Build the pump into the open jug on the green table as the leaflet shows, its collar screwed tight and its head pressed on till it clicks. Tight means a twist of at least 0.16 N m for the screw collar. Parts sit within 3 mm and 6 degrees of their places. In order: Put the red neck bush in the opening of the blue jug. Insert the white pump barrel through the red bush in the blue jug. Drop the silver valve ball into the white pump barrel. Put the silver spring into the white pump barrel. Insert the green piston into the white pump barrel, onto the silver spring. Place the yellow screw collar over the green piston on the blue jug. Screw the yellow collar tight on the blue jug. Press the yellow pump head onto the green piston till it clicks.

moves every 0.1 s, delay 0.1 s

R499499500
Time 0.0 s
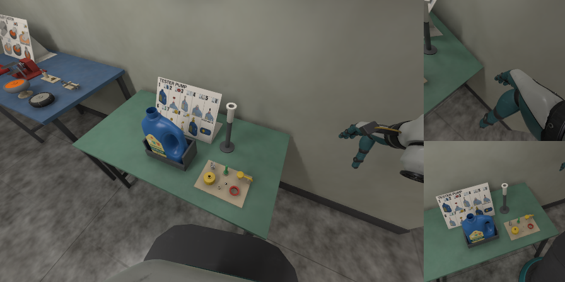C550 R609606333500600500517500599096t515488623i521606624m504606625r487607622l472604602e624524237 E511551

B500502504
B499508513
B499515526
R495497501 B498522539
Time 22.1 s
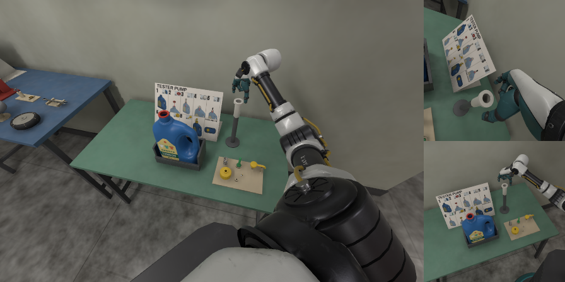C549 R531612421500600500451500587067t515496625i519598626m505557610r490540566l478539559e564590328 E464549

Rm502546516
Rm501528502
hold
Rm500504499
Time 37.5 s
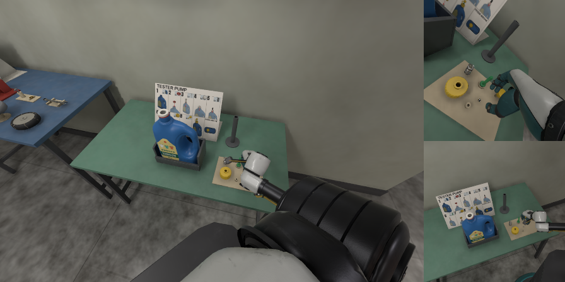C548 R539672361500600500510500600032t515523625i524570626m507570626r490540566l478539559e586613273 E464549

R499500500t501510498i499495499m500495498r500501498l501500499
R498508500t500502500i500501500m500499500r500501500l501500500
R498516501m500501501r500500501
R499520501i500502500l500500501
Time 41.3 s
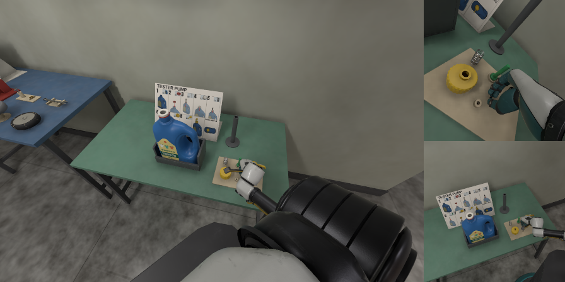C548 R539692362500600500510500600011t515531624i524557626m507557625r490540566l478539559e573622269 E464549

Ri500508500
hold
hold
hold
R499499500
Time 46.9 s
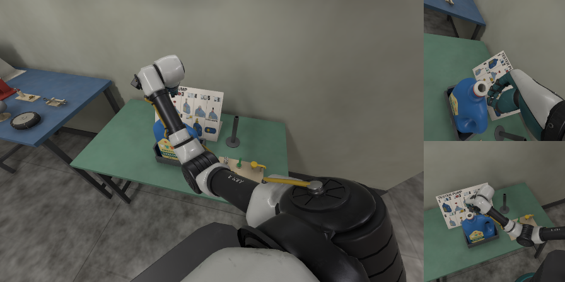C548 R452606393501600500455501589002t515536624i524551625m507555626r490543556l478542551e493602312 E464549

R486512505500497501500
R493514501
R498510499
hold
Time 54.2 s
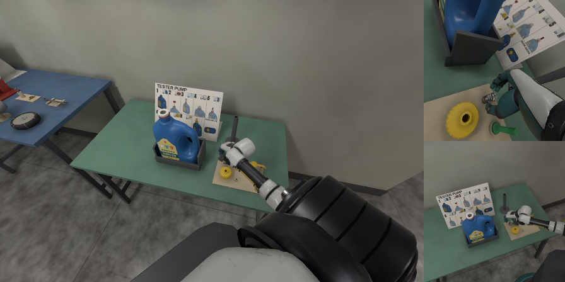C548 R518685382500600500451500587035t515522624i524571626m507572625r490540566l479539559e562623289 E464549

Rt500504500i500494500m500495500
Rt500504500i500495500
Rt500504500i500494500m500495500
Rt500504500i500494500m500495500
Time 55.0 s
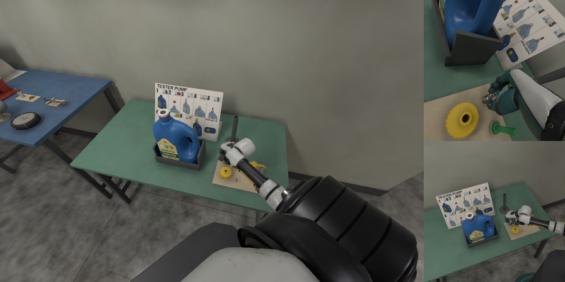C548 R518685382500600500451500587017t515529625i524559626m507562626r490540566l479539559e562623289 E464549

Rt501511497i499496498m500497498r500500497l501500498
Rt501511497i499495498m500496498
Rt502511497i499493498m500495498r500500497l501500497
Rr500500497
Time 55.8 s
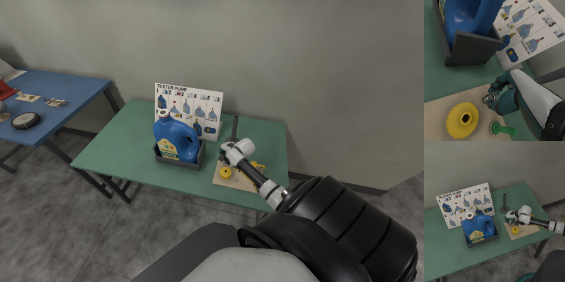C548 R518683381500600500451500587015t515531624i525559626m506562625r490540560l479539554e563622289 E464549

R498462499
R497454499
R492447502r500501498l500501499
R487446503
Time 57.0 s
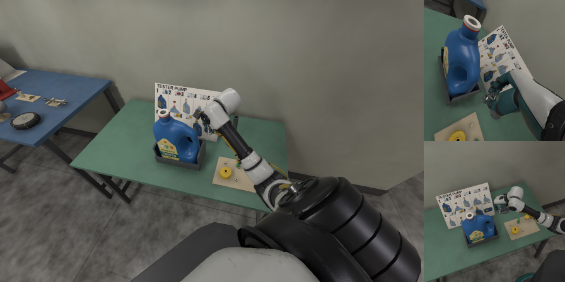C548 R491625386500600500451500587014t515531624i524559625m506562625r490543555l478542550e539618308 E464549

R456465508
R455464507
R457465507
R458465507
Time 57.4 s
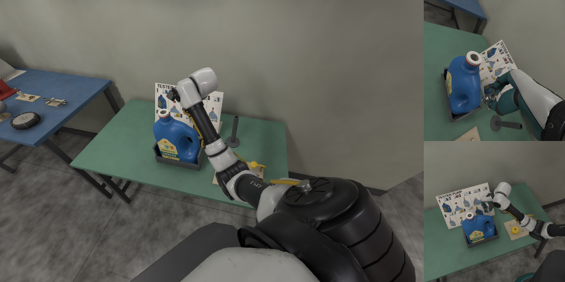C548 R472610390500600499451501587014t515531624i524559625m506562625r490543555l478542550e511611314 E464549

R458471507
R457478507501500500500
R461488506
R465495505
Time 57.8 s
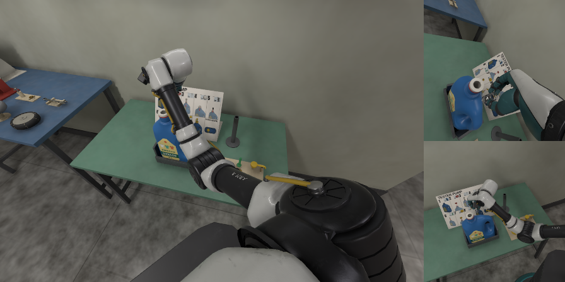C548 R456601393500600499451501587014t515531624i524559625m506562625r490543555l478542550e497602315 E464549

R472500504
R480502502
R489501500
hold
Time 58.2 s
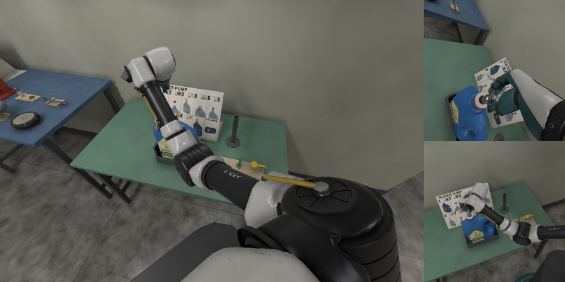C548 R445602395501600500451501587014t515531624i524559625m506562625r490543555l478542550e488596314 E464549

hold
hold
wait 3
R500498498
hold
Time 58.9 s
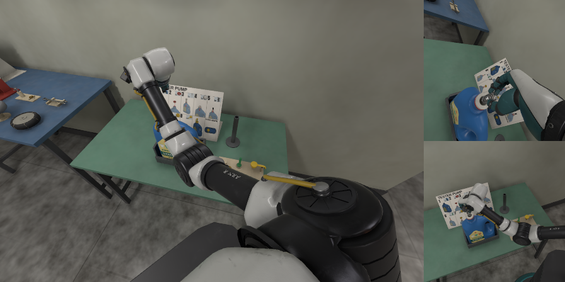C548 R445602395500600500451500587014t515531624i524559625m506562625r490543555l478542550e488596314 E464549

hold
R500500498
R500502498
R500503498
R500503498
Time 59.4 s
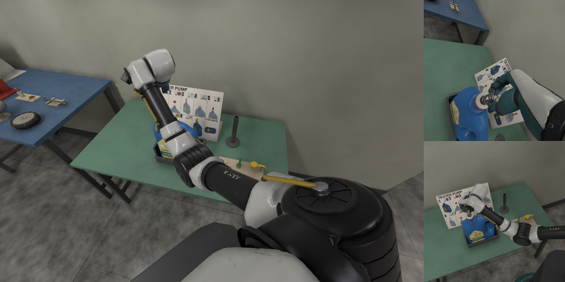C548 R445603394500600500451500587014t515531624i524559625m506562625r490543555l478542550e489597314 E464549

R500503498
R500503498
R500503498
R500503498
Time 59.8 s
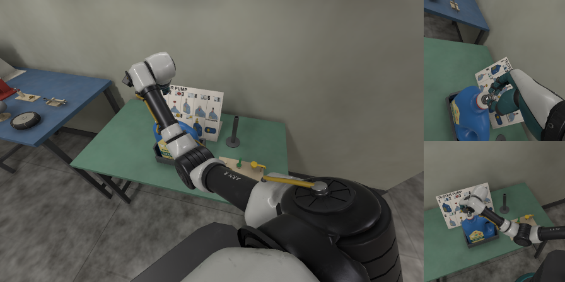C548 R446606394500600500451500587014t515531624i524559625m506562625r490543555l478542550e489598313 E464549

R500503498
R500503499
R500504499
R500504499
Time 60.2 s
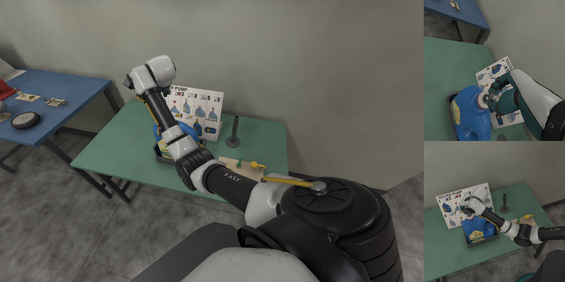C548 R446608394500600500451500587014t515531624i524559625m506562625r490543555l478542550e490599313 E464549

R500504499
R500504499
R500504498
R500503498
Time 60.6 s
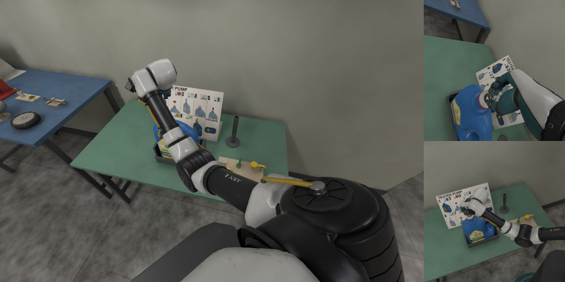C548 R446611394500600500451500587014t515531624i524559625m506562625r490543555l478542550e490600312 E464549

R499502499
hold
hold
hold
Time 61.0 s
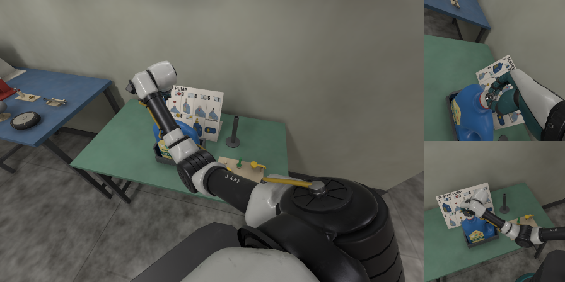C548 R446612395500600500451500587014t515531624i524559625m506562625r490543555l478542550e490600312 E464549

Rt501505499i499497499m500497499
R500498498t500501500i500499500m500499500
Rt500498500i500502500m500502500
Rt500496500i500504500m500505500
Rt500491500i500512500m500510500r500499502l500499501
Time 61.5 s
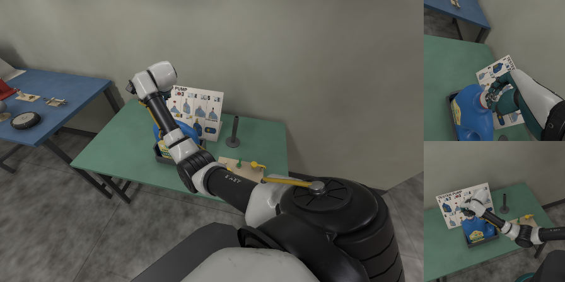C548 R446612395500600500451500587019t515528625i524561626m506564625r490543555l478542550e490600312 E464549

Rt500493500i500511500m500508500r500496504l501498505
Rt500497500i500507500m500504500r500499505l500499504
Rr500499503l501498504
Rr500501505l501499504
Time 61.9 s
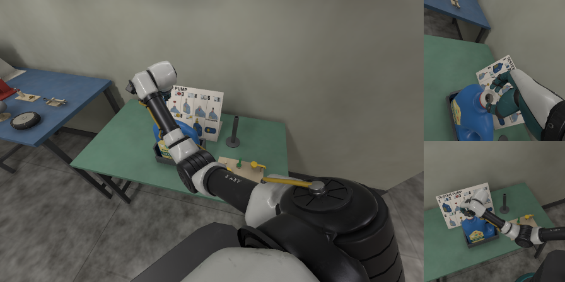C548 R446612395500600500451500587034t514522625i524571626m506571625r490541560l478540555e490600312 E464549

Rl501499504
R500492498
R501482498r500500502
R510479497500501500500i499500500l500500501
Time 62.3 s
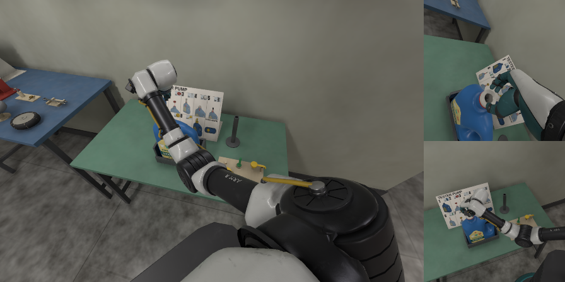C548 R446610394500600500451500587034t515522625i524571626m506571625r490541564l479539559e490600312 E464549

R527484494500503500500r500499501
R541494492500504500500r500499501
R549504494500505500500
R551514497500506500500
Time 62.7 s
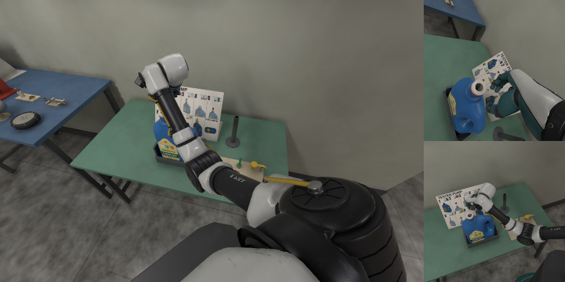C548 R459605393500600500455500589034t515522625i523571626m506571625r490540566l479539560e495602314 E464549

R547523501500506500500
R543529502500506499500
R542530501500506499500
R543530499500506500500
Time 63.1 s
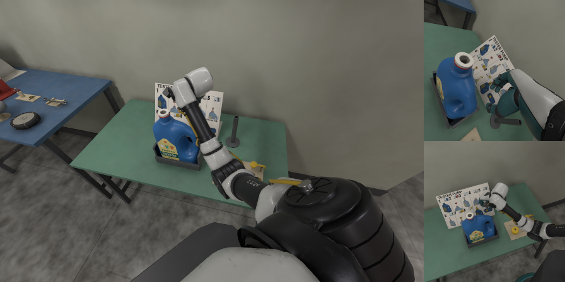C548 R481618394500600500465500594034t515522625i523571626m506571625r490540566l479539560e519614312 E464549

R545529496500506500500
R546527492500507500500
R545526490500507500500
R545525488500507500500
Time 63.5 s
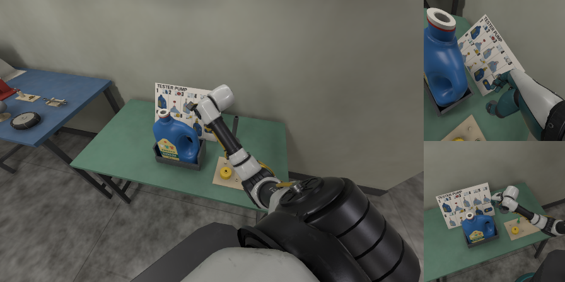C548 R501631392500600500474500597034t515522625i523571626m506571625r490540566l479539560e544619307 E464549

R545525484500507500500
R545524481500506500500
R544523479500506500500
R542522479500506500500
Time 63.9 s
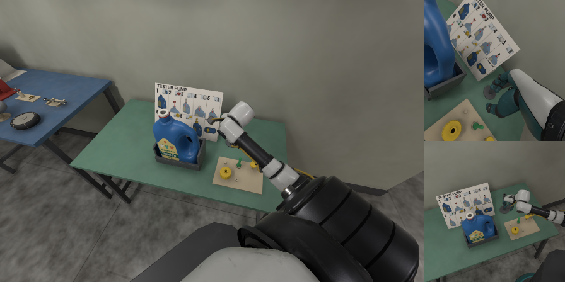C548 R518641386500600501483500598034t515522625i523571626m506571625r490540566l479539560e566615301 E464549

R541522479500505500500
R533526483500505500500
R523534489499505500500
R513538494
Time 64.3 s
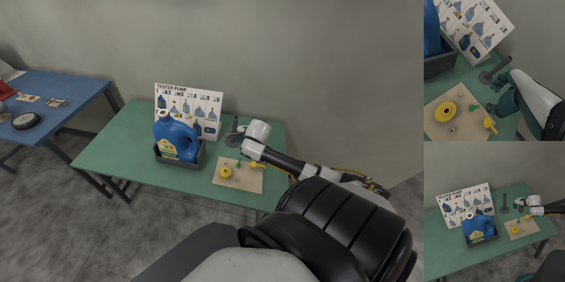C548 R535655378500600500491500600034t515522625i523571626m506571625r490540566l479539560e591601293 E464549

R504535498
R500529499
R499523499
R499514499
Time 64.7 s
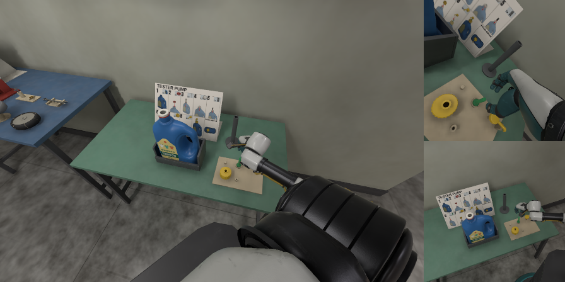C548 R537668377500600500492500600034t515522625i523571626m506571625r490540566l479539560e584611286 E464549

R499506499
R499500500
hold
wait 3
R498498501
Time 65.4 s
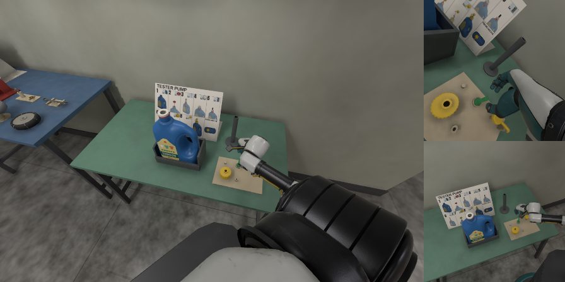C548 R536670377500600500492500600034t515522625i523571626m506571625r490540566l479539560e582612285 E464549

hold
hold
hold
R500508499t501504499i500498499m500499499
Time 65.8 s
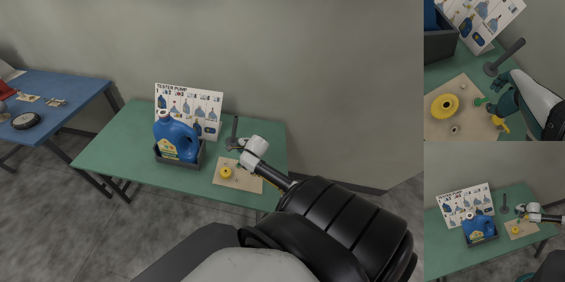C548 R536670378500600500492500600034t515522625i523571626m506571625r490540566l479539560e582612286 E464549

R500517499t501509498i500496499m500496499r500500498l500501498
R500519499t500503500i500499500m500499500r499500500l501500500
R499514499t500504499i500498500m500498500r500500499l500500499
R499507500t500496501i500500501m500500501r500500501l500500501
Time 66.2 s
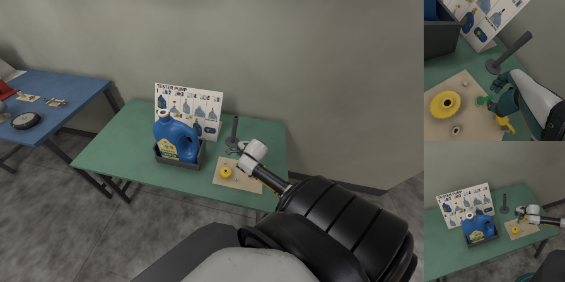C548 R537677377500600500492500600026t515528624i523569625m506569625r490540565l479539559e578616283 E464549

R499502500
hold
hold
Rt500505500i500494500m500495500
hold
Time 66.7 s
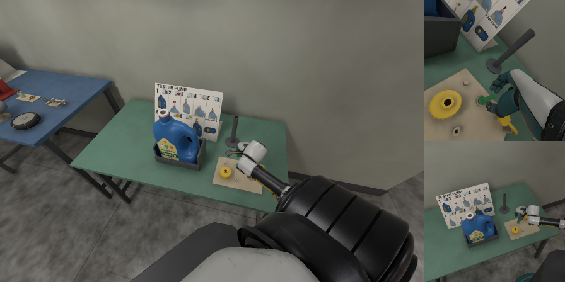C548 R536678378500600500492500600027t515526624i523567626m506568626r490540566l478539559e577616283 E464549

Rt500505500i500493500m500494500
Rt500504500i500493500m500494500
Rt500504500i500493500m500494500
Rt500504500i500493500m500494500
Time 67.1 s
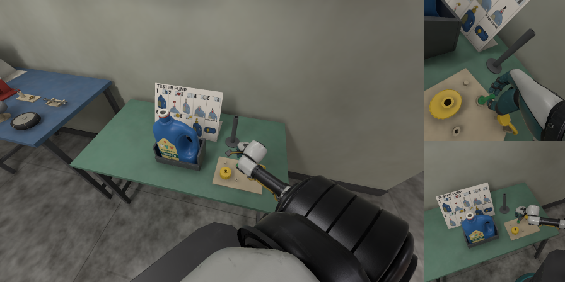C548 R537678378500600500492500600012t515532624i523558626m506560626r490540566l478539559e577616283 E464549

Rt500504500i500493499m500494500
Rt500505500i500494499m500494500
Rt500499500i500498499m500494500
Rt500505498i499496498m500499498
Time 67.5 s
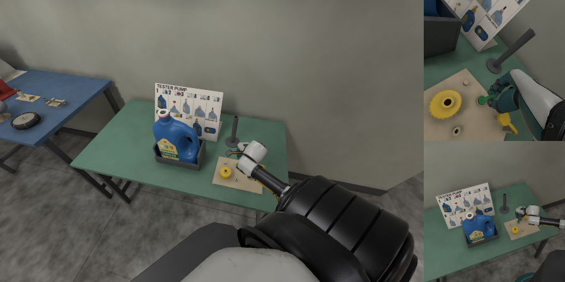C548 R537678378500600500492500600005t515533625i524554626m506553626r490540566l478539559e577616283 E464549

Rt501509497i499496498m500499498r500500497l501500497
Rt501510497
R499497500i499496499m500497499r500500497
R500487500i499495499r500500497l500500498
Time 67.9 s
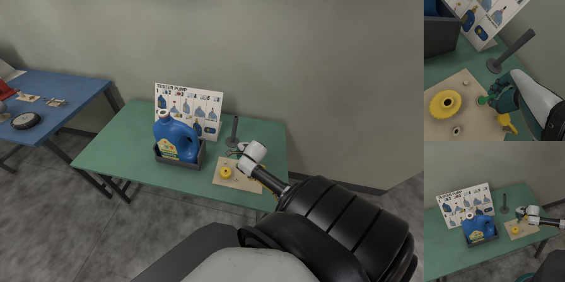C548 R536678378500600500492500600004t515535624i524554626m507555625r490540563l479539557e577616283 E464549

R500475500m499496498l500500498
R497462501500499500500r500500497l500500498
R493453502500498500500l500501498
R486449502500496500500
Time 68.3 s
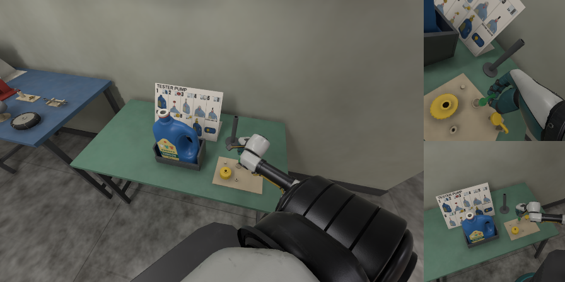C548 R536663378500600500491500600003t515535624i525553626m506553625r490540560l479540554e586608288 E464549

R477450503500495500500t502509498i498494498r500501498l500501498
R468455505500495499500t502508498m500498499
R461460507499495499500t502507498l500501498
R457463508499494500500r500501499l500501499
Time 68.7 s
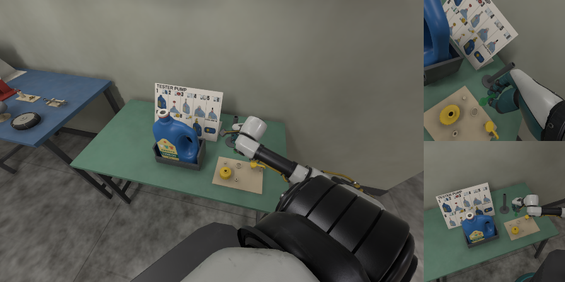C548 R523644380501600500483500599003t515535624i524553626m506554625r490541558l478541552e581608296 E464549

R455463509500494500500
R456465509500494500500
R455465509500494500500
R458466509500494500500
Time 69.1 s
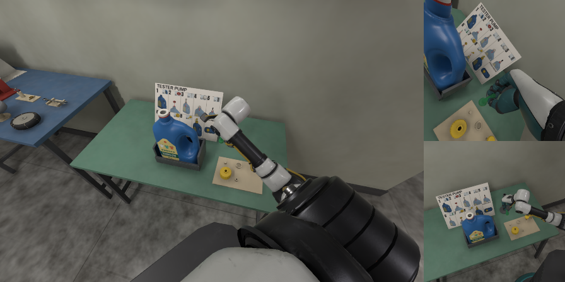C548 R504629384500600500474500597003t515535624i524553626m506554625r490542557l478542552e553619304 E464549

R459466509500494500500
R459465508500494500500
R459465506501494500500
R459465506501494500500
